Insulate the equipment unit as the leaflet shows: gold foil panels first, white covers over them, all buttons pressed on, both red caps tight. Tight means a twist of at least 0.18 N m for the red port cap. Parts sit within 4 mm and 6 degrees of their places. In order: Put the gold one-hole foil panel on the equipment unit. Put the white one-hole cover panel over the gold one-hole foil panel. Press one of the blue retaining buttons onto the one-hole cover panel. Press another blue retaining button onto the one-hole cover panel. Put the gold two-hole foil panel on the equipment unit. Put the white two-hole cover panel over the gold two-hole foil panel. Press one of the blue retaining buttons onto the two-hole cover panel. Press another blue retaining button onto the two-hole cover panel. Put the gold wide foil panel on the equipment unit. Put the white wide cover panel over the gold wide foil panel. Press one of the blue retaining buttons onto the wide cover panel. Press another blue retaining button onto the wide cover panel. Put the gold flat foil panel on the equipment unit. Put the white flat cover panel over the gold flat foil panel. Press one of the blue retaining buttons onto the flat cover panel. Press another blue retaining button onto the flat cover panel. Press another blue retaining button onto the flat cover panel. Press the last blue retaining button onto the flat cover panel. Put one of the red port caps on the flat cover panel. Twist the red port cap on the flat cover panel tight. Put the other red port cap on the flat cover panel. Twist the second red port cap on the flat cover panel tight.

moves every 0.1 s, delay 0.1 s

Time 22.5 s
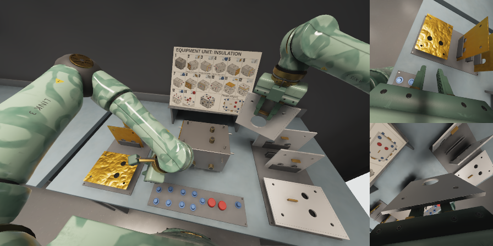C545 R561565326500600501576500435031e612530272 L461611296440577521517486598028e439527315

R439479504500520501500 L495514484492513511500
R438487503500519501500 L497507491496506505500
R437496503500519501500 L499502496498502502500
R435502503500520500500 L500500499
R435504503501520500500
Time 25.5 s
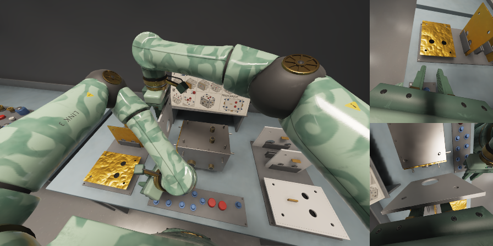C545 R477575330500600500487500401031e537520289 L460617290434571524534500594028e451535314

R501505499
R501505499
R501505500
R501505500
R501505500
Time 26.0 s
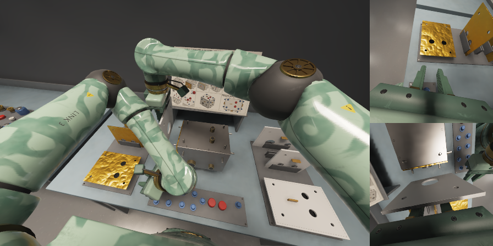C545 R477578330500600500487500401031e538522290 L460617290434571524534500594028e451535314

R501505499
R501505499
R501505500
R501505500
R501505500
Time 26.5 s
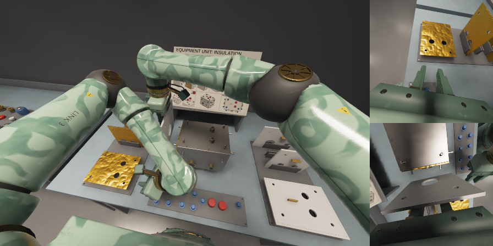C545 R478581331500600500487500401031e538524290 L460617290434571524534500594028e451535314

R501505500501501499500
R501505500
R501505499500500500500
R501505499
R501505500
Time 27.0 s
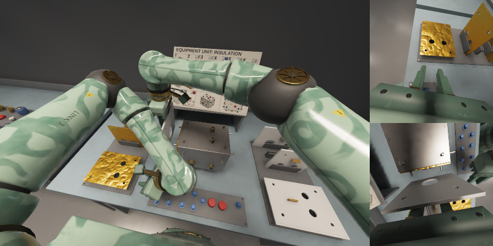C545 R478584331500600500486500401031e539525291 L460617290434571524534500594028e451535314

R501505500
R501505500
R501505500
R501505500500501500500
R501504500
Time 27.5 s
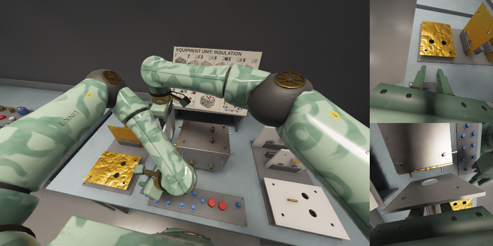C545 R479587331500600500486500401031e539527291 L460617290434571524534500594028e451535314

R501504499
R501505499
R501505500
R501505500
R501505500
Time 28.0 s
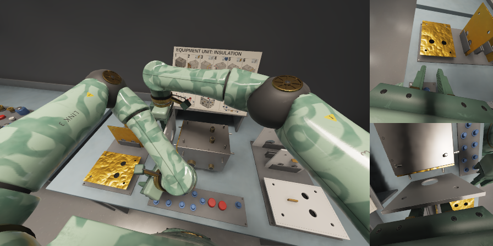C545 R479590331500600500485500401031e540529291 L460617290434571524534500594028e451535314

R501505500
R501505500
R501505499
hold
hold
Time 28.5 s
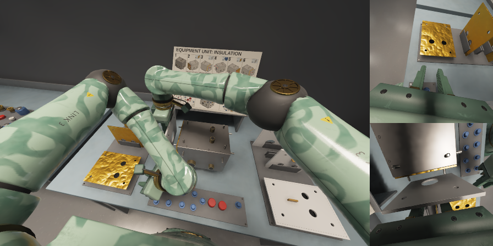C545 R480593331500600500485500401031e540531292 L460617290434571524534500594028e451535314

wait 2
R500500500
R501502500
R501504500
R501505500
R501505499
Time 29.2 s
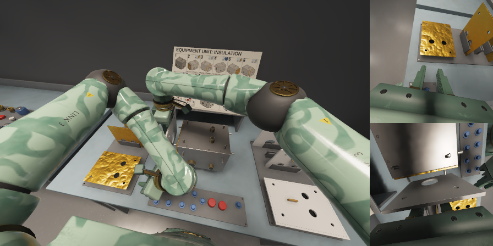C545 R480594331500600500485500401031e540531292 L460617290434571524534500594028e451535314

R501505499500501500500
R501505500
R501505500
R501505500
R501505500
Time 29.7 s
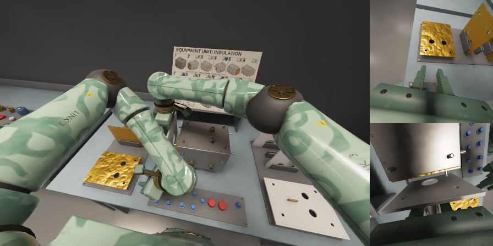C545 R481598331500600500485500401031e541533292 L460617290434571524534500594028e451535314

R501505500
R501505500
R501505500
R501505499
R501505499
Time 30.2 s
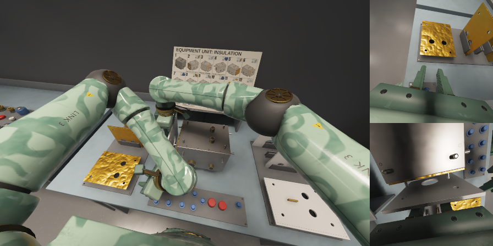C545 R481601332500600500484500401031e541535292 L460617290434571524534500594028e451535314

R501505500500500499500
R501505500
R501505500
R501505500
R501505499500501500500
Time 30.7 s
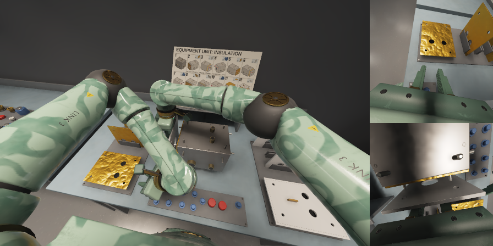C545 R482604332501600500484500401031e541537292 L460617290434571524534500594028e451535314

R501505499
R501505500
R501505500
R501505500
R501504500
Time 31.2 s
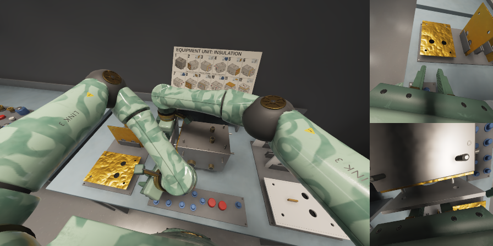C545 R482607332501600500484500401031e541539292 L460617290434571524534500594028e451535314

R501504500
R501505500
R502504499
R504502499
R505500499
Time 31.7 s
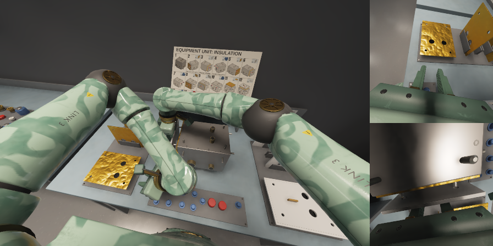C545 R483609332501600500484500401031e541540292 L460617290434571524534500594028e451535314

R506499498
R506499498
R506500498
R506500498
R506500499
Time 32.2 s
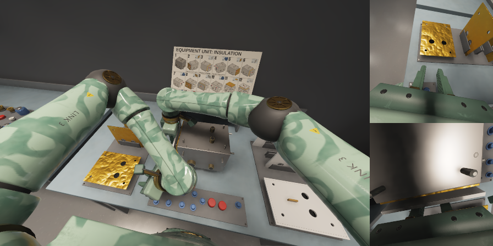C545 R486609331501600500483500401031e546540293 L460617290434571524534500594028e451535314

R505500499
R506500498
R506499498
R500499499500500500500
hold
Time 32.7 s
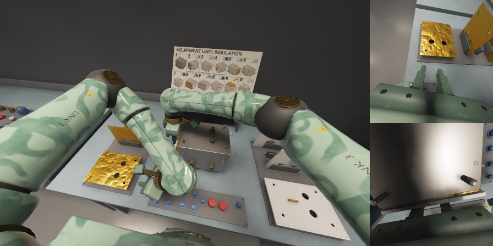C545 R488609331501600500483500401031e549539293 L460617290434571524534500594028e451535314

hold
hold
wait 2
R501500499500500499515 L501500499
L504503498
R500500500 L507507498
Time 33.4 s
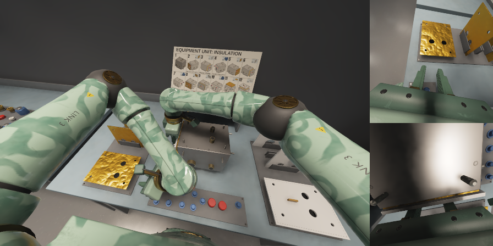C545 R488609331501600500483500401046e548540293 L460617290434571524534500594028e452536314

L513514497
L518520495
R499496499 L518525494
R498493500 L515527496e513528493
R493488501 L509526498501500500500e507527494
